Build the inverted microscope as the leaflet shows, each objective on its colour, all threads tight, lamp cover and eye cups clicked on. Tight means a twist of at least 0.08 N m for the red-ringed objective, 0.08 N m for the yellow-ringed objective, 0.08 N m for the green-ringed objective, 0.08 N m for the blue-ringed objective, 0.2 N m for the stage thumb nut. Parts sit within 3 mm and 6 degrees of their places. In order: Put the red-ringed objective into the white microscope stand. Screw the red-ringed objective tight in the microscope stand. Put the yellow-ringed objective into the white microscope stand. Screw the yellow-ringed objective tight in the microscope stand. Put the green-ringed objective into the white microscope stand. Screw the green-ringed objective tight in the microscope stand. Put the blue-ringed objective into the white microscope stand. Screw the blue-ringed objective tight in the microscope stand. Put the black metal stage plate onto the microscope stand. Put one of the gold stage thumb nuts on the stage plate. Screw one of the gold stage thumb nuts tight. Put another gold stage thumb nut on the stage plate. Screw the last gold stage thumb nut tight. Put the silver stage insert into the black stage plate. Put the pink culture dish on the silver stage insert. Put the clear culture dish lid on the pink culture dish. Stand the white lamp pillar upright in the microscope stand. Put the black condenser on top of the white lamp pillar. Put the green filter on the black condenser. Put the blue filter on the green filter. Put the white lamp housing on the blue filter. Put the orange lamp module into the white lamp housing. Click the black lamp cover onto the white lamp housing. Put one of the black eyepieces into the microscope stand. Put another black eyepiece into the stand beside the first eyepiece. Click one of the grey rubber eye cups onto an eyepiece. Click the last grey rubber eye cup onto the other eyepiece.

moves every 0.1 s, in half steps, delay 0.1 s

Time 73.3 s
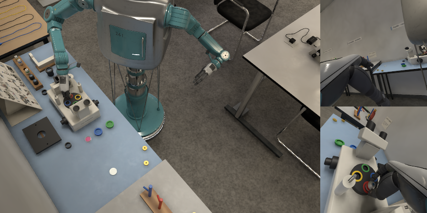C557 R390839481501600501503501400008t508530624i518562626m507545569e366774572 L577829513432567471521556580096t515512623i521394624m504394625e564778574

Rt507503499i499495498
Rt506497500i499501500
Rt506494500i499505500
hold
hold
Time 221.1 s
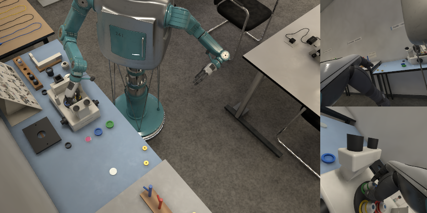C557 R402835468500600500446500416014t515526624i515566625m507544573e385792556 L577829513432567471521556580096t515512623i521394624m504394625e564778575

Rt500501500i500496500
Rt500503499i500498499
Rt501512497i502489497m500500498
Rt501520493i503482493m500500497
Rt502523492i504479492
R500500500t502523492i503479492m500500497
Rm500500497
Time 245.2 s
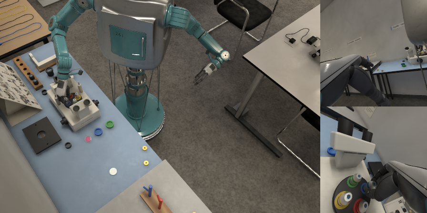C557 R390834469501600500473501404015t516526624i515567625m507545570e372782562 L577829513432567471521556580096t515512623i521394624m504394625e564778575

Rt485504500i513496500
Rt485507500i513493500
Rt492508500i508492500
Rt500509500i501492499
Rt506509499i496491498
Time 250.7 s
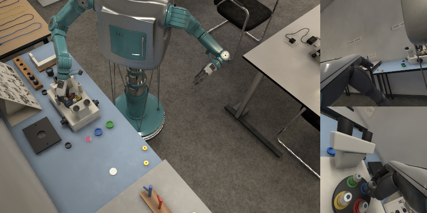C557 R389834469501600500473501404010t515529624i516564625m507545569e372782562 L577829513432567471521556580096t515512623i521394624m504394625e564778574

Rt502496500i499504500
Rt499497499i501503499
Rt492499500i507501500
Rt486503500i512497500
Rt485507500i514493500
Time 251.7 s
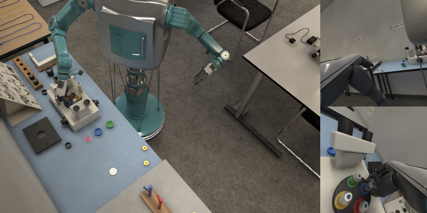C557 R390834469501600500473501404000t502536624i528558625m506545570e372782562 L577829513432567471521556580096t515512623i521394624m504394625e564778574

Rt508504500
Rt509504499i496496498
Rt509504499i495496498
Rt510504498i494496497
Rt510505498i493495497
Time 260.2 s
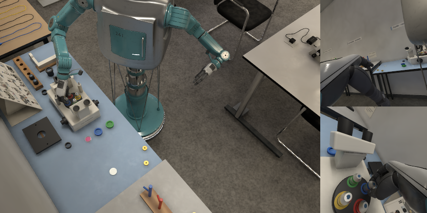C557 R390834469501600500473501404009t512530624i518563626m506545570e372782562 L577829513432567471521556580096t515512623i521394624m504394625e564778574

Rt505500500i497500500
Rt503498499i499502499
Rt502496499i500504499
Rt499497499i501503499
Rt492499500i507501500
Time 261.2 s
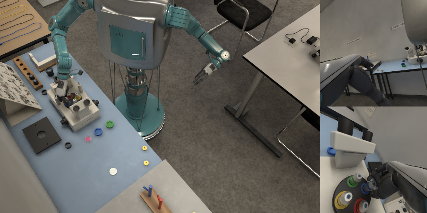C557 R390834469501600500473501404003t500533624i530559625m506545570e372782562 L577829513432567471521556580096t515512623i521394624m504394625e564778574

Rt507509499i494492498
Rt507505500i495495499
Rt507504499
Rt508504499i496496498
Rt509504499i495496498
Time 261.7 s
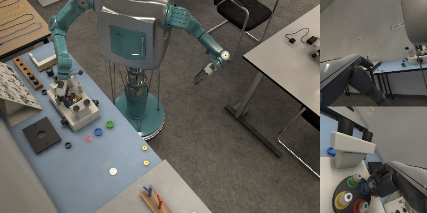C557 R390834469501600500473501404003t503534624i526559626m506545570e372782562 L577829513432567471521556580096t515512623i521394624m504394625e564778575

Rt510504498i494496497
Rt511505498i494495497
Rt510506498i494494498
Rt509508498
Rt508508498
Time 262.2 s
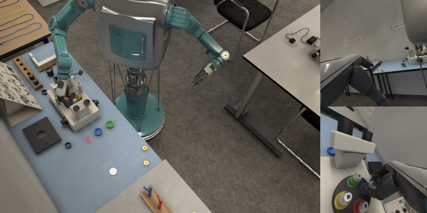C557 R390835469501600500473501404009t513530624i517564625m506545570e372782562 L577829513432567471521556580096t515512623i521394624m504394625e564778574

Rt504499500i498501500
Rt503496500i499504500
Rt500496499i499504499
Rt495498499i504502499
Rt488501500i511499500
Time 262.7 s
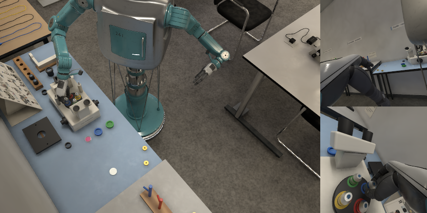C557 R390834469501600500473501404015t515526624i516567625m507545570e372782562 L577829513432567471521556580096t515512623i521394624m504394625e564778575

Rt484506500i514495500
Rt488508500i512492500
Rt495508499i505492499
Rt503509500i498491499
Rt506509499i494491498
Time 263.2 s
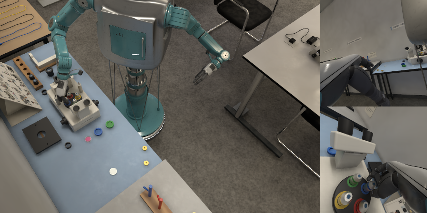C557 R390834469501600500473501404002t501535624i530558625m506545570e372782562 L577829513432567471521556580096t515512623i521394624m504394625e564778574

Rt507506500i495494499
Rt507504500
Rt508504499i496496498
Rt509504499i495496498
Rt510504498i494496497
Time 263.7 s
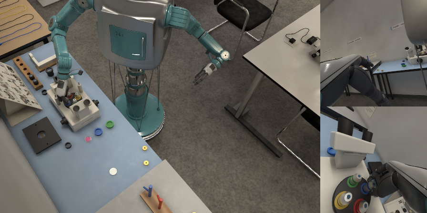C557 R390834469501600500473501404004t504533624i525560625m506545570e372782562 L577829513432567471521556580096t515512623i521394624m504394625e564778574

Rt510505498i493495497
Rt510506498i493494498
Rt510507498
hold
Rt504500500i498500500
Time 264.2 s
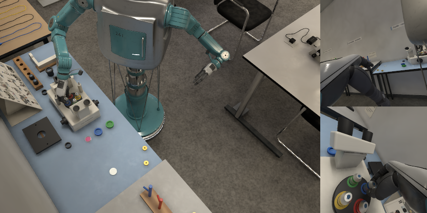C557 R390834469501600500473501404009t514529624i516564626m506545570e372782562 L577829513432567471521556580096t515512623i521394624m504394625e564778574

Rt503497500i499503500
Rt502496499i499504499
Rt498497499i502503499
Rt490500500i508500500
Rt485504500i513496500
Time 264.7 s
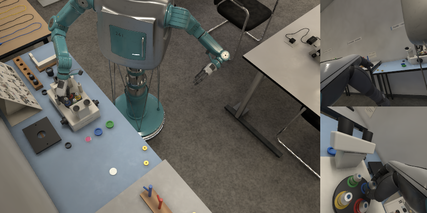C557 R390834469501600500473501404015t515526624i516567625m507545570e372782562 L577829513432567471521556580096t515512623i521394624m504394625e564778575

Rt485507500i513493500
Rt492508500i508493500
Rt500509500i501492499
Rt506510499i496491498
Rt507509499i494491498
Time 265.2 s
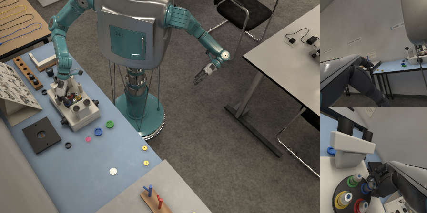C557 R390834469501600500473501404000t502536624i529558625m506545570e372782562 L577829513432567471521556580096t515512623i521394624m504394625e564778574

Rt507504500i496495499
Ri496496499
Rt508502499i496496498
Rt509503499i494496498
Rt510503498i494496497
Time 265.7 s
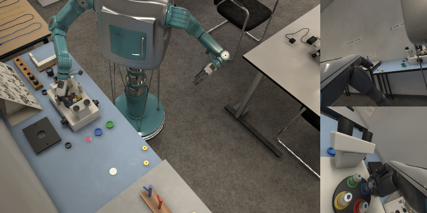C557 R390834469501600500473501404004t505534624i525560626m506545570e372782562 L577829513432567471521556580096t515512623i521394624m504394625e564778574

Rt510505498i493495497
Rt510506498i494494498
Rt509507498
hold
Rt503498500i499501500
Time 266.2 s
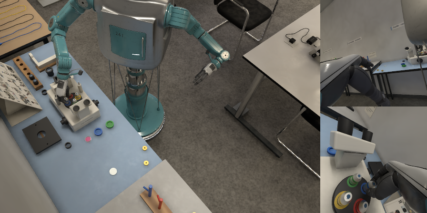C557 R389834469501600500473501404009t515530624i516564626m506545569e372782562 L577829513432567471521556580096t515512623i521394624m504394625e564778574

Rt502496499i499504499
Rt500496499i500504499
Rt493498499i505502499
Rt487502500i511498500
Rt484506500i514494500
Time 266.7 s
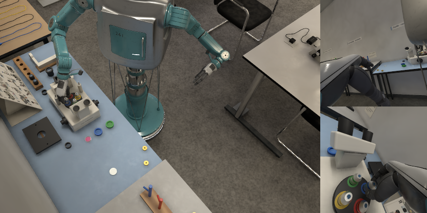C557 R390835469501600500473501404014t510526624i520567625m506545570e372782562 L577829513432567471521556580096t515512623i521394624m504394625e564778575

Rt489508500i510493500
Rt497509500i504492500
Rt504509500i497491499
Rt507509499i495491498
Rt507505500i495494499
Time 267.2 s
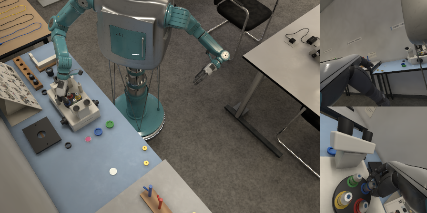C557 R390834469501600500473501404001t502536624i528558625m506545570e372782562 L577829513432567471521556580096t515512623i521394624m504394625e564778574

Rt507504499i496495498
Rt508504499i495495498
Rt509504499i495496498
Rt510504499i494496498
Rt511505498i494495497
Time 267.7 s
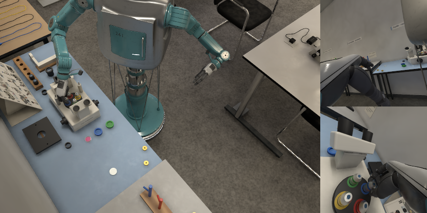C557 R390834469501600500473501404006t506532624i523561626m506545570e372782562 L577829513432567471521556580096t515512623i521394624m504394625e564778574

Rt511506498i494494497
Rt509507498i495493498
Rt507508498
Rt504500500i498501500
Rt502497500i499503500
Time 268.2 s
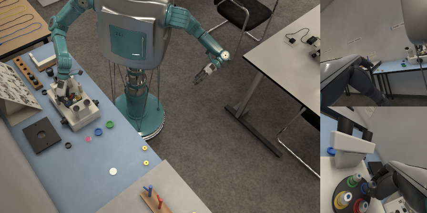C557 R390834469501600500473501404010t515530624i515564626m507545569e372782562 L577829513432567471521556580096t515512623i521394624m504394625e564778574

Rt501496499i499504499
Rt496497499i503503499
Rt490500500i510500500
Rt485505500i514495500
Rt486507500i513493500
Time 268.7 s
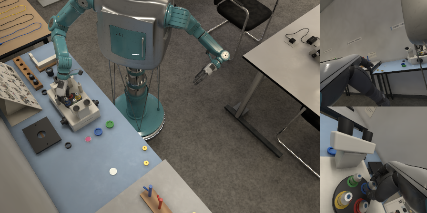C557 R390834469501600500473501404013t507527624i524566625m506545570e372782562 L577829513432567471521556580096t515512623i521394624m504394625e564778575

Rt493508500i506492500
Rt501509500i499492499
Rt507510499i495491498
Rt508506499i495493498
hold
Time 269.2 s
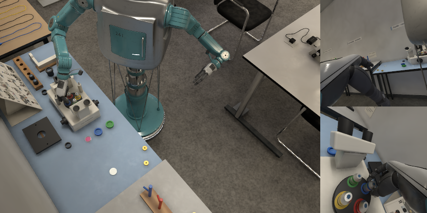C557 R390834469501600500473501404000t502536624i528558625m506545570e372782562 L577829513432567471521556580096t515512623i521394624m504394625e564778574

Rt508504499i496495498
Rt509504499i495496498
Rt510504499i494496498
Rt510504499i493496498
Rt511506498i494495498
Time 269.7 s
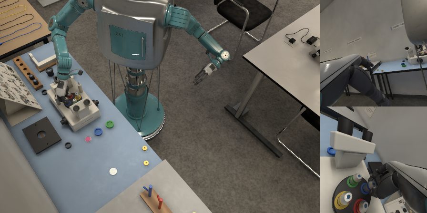C557 R390834469501600500473501404007t507531624i522562625m506545570e372782562 L577829513432567471521556580096t515512623i521394624m504394625e564778574

Rt510507498i494493498
Rt509508498
Rt505500500i497500500
Rt503498499i499502499
Rt502496499i499504499
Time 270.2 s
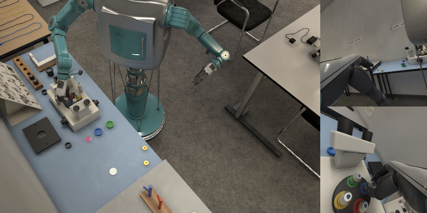C557 R390834469501600500473501404011t515528624i515565626m507545570e372782562 L577829513432567471521556580096t515512623i521394624m504394625e564778574

Rt499497499i501503499
Rt492499500i507501500
Rt486503500i513497500
Rt485507500i514493500
Rt490508500i509492500
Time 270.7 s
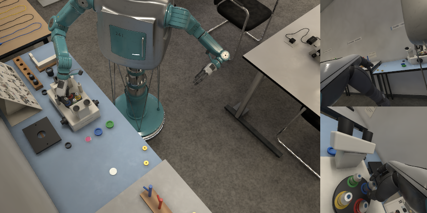C557 R390834469501600500473501404011t504528624i527565625m506545570e372782562 L577829513432567471521556580096t515512623i521394624m504394625e564778575

Rt498508500i501492499
Rt505509500i496491499
Rt507509499i494492498
Rt507505500i496495499
Rt507504499i496495498
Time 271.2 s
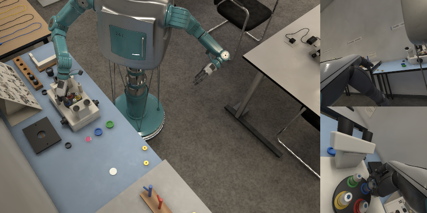C557 R390834469501600500473501404001t502536624i527558625m506545570e372782562 L577829513432567471521556580096t515512623i521394624m504394625e564778575

Rt509504499i496496498
Rt510504499i495496498
Rt510504499i494496498
Rt510505498i493495497
Rt510506498i494494498
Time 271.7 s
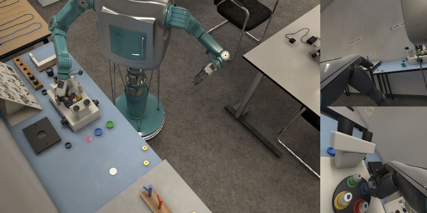C557 R390834469501600500473501404007t508531624i521562625m506545570e372782562 L577829513432567471521556580096t515512623i521394624m504394625e564778574

Rt509508498i495493498
Rt508508498i498492498
Rt504499500i498501500
Rt502496499i499504499
hold
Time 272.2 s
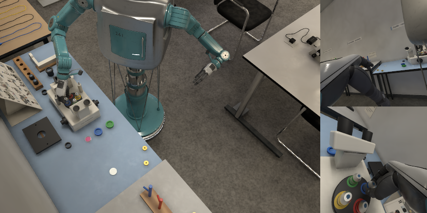C557 R390834469501600500473501404012t516528624i515565625m507545570e372782562 L577829513432567471521556580096t515512623i521394624m504394625e564778574

Rt495498499i504502499
Rt489501500i511499500
Rt484506500i514495500
Rt488508500i512493500
Rt495508500i505492500
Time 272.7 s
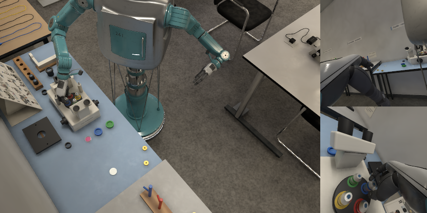C557 R390834469501600500473501404009t501530624i529563625m506545570e372782562 L577829513432567471521556580096t515512623i521394624m504394625e564778575

Rt502509500i498491499
Rt507509499i495491498
Rt507506500
R500502500t507504500i496495499
Rt508504499i496496498
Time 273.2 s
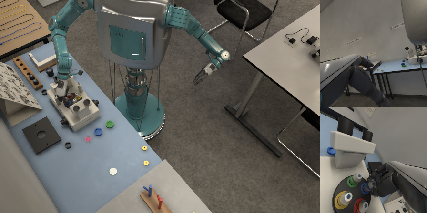C557 R390834469501600500473501404001t502535624i528558625m506545570e372782562 L577829513432567471521556580096t515512623i521394624m504394625e564778574

Rt509504499i495496498
Rt510504499i494496498
Rt510505498i493495498
Rt511506498i493495498
Rt510507498i494494498
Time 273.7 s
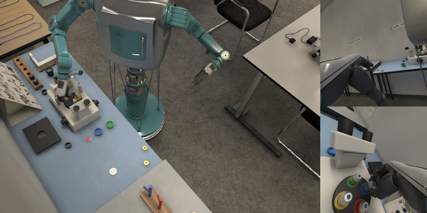C557 R390835469501600500473501404008t509530624i519563625m506545570e372782562 L577829513432567471521556580096t515512623i521394624m504394625e564778574

Rt509508498
Rt505500500i498500500
Rt503497499i499503500
Rt502496499i500504499
Rt497497499i502503499
